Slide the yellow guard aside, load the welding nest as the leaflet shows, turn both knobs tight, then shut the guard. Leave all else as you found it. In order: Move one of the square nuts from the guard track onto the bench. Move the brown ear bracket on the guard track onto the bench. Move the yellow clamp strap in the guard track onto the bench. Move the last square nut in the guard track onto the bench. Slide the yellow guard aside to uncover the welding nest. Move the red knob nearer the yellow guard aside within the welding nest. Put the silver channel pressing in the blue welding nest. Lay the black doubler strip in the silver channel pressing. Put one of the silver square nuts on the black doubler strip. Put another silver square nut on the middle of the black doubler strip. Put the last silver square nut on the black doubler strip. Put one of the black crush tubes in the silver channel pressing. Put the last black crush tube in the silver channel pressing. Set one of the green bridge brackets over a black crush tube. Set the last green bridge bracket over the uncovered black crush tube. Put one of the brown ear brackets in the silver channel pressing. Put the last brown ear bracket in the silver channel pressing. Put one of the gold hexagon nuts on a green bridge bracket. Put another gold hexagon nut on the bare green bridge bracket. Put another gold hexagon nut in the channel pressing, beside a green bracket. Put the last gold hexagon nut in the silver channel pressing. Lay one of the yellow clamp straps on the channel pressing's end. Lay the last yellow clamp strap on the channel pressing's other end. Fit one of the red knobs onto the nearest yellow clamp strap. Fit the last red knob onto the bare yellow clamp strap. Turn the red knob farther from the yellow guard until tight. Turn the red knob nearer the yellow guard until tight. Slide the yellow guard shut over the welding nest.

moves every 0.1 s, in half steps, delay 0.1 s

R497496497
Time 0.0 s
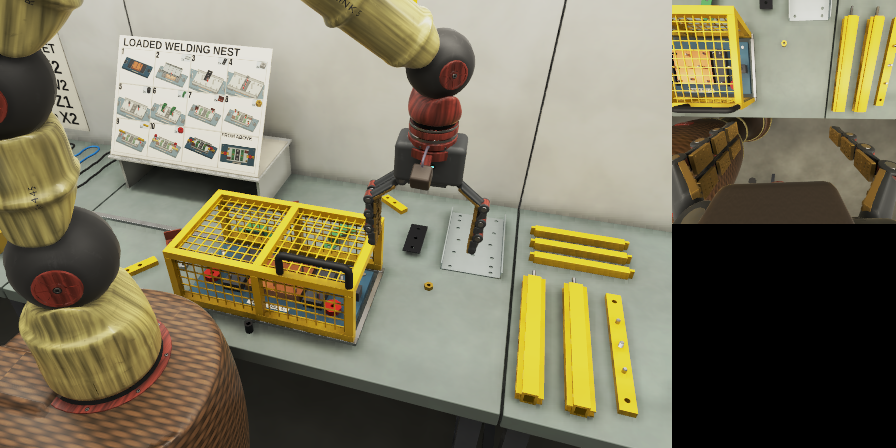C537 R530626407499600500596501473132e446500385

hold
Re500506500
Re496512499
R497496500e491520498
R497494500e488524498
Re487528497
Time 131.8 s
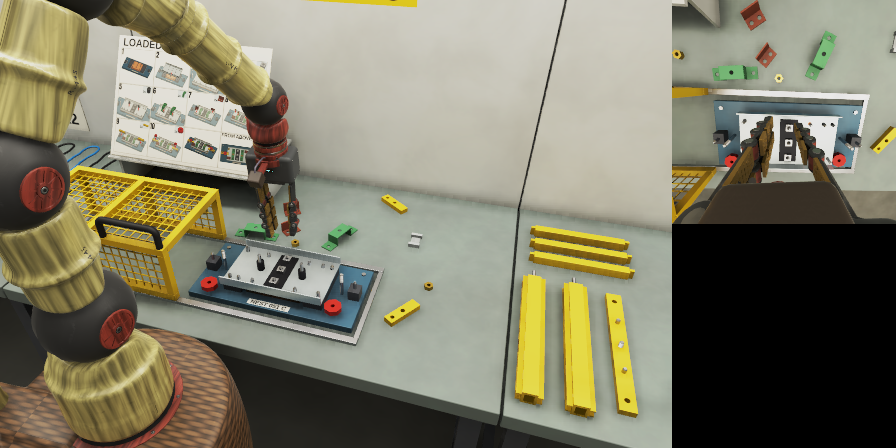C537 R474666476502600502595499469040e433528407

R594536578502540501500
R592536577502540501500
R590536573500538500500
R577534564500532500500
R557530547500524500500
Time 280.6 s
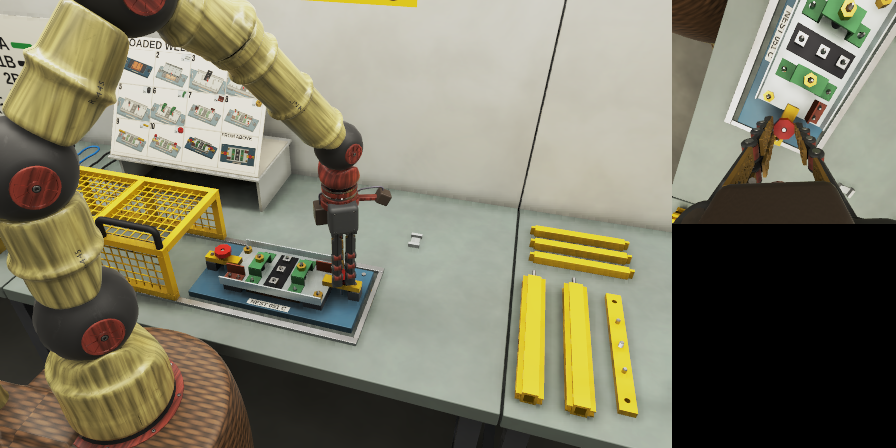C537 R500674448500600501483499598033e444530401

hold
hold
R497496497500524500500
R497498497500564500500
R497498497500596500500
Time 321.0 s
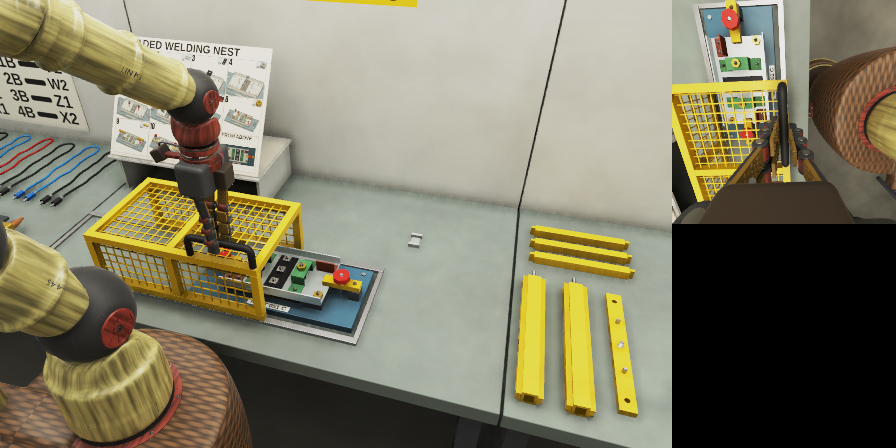C537 R447647438498600502468501405013e406522359

R625496453
R625496453
R622496453
R607496459
R586496465
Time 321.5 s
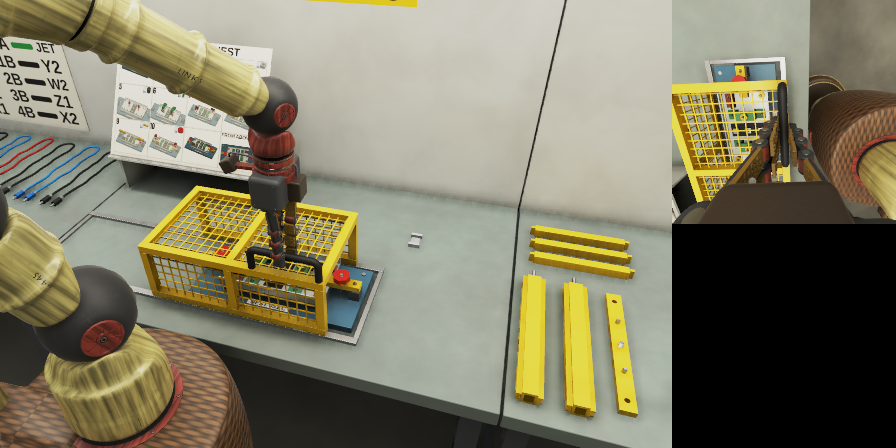C537 R477647428498600502468501405013e409521372

R559496473
R541496479
R520496485
hold
hold
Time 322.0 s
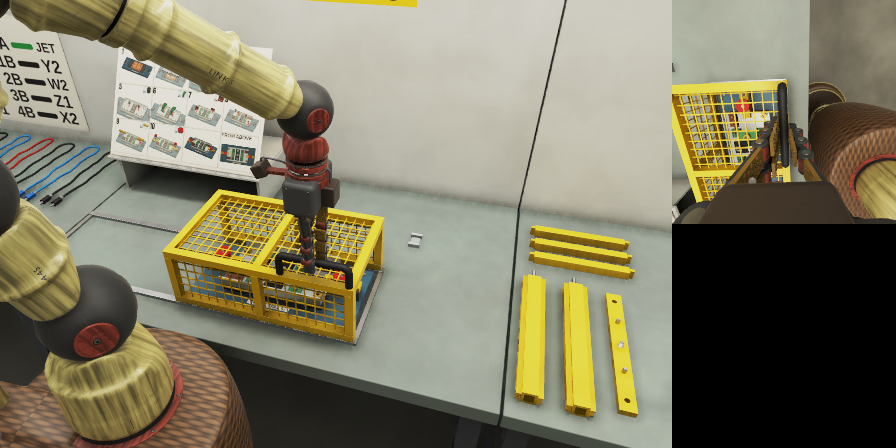C537 R487647425499600501468501405013e415521377

R509496489497500497527
hold
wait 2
R508498491
hold
hold
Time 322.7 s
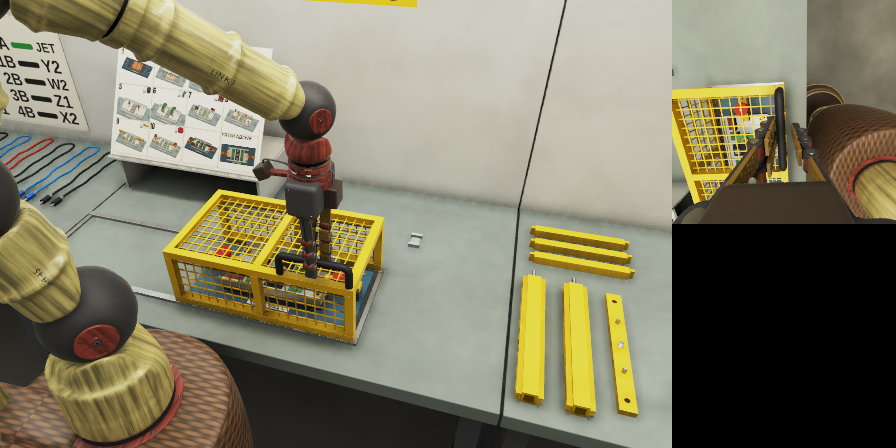C537 R489647423499600500468500405027e415521377

hold
hold
hold
R500482497501500498540
R498458499501500498540
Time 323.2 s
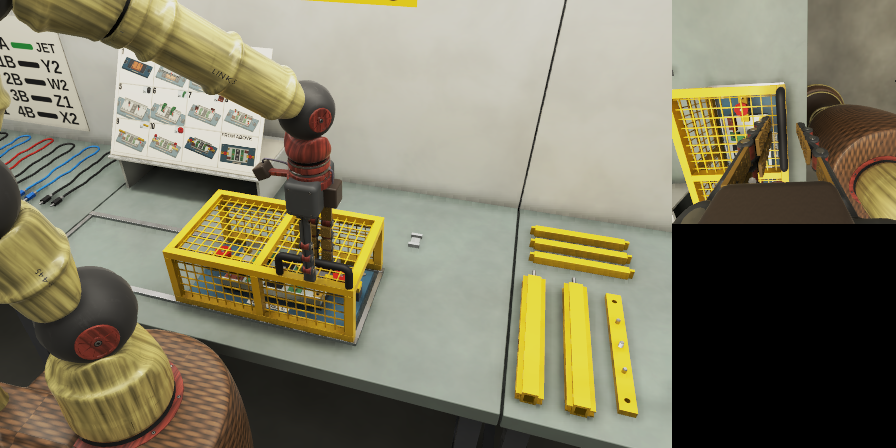C537 R488647424500600500468500405040e415521377

R498438496500500500540
R496432489500500500540
R494432482500500500540
R491434477500500500539
R491440477
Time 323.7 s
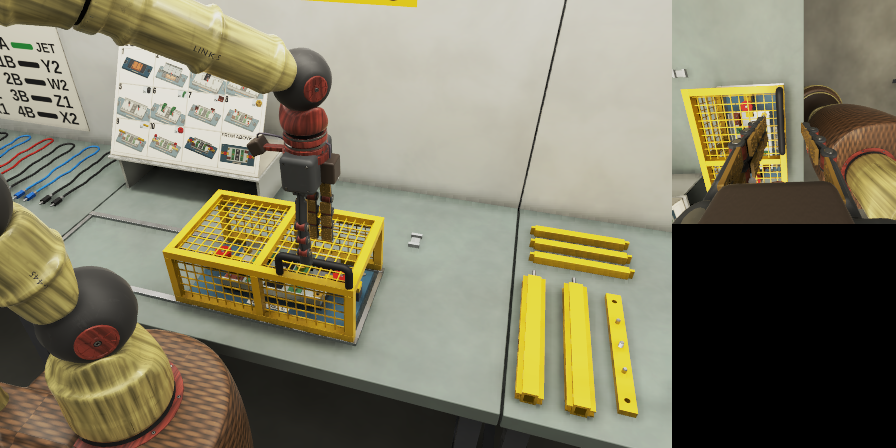C537 R488634422501600501468501405060e408520372

R492444478
R494458482
hold
R498494496
hold
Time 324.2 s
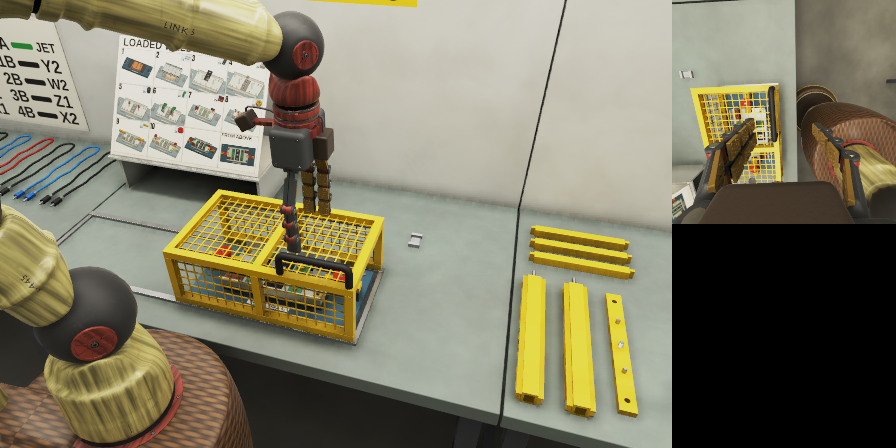C537 R486623418501600501468501405090e400520368

hold
hold
hold
hold
hold
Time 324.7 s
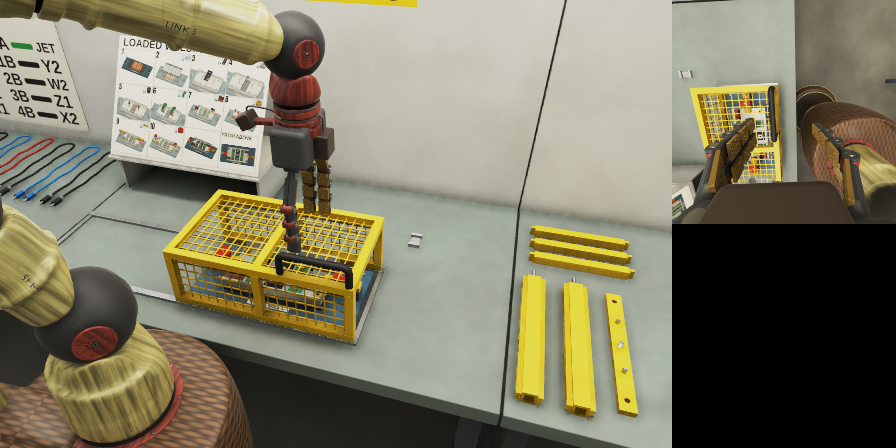C537 R486623418500600500468500405090e401520368

hold
hold
hold
hold
hold
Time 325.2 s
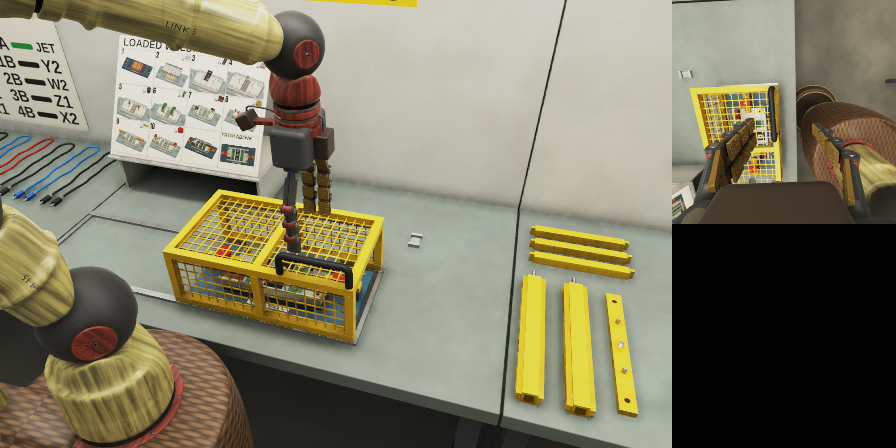C537 R486623418500600500468500405090e401520368

done
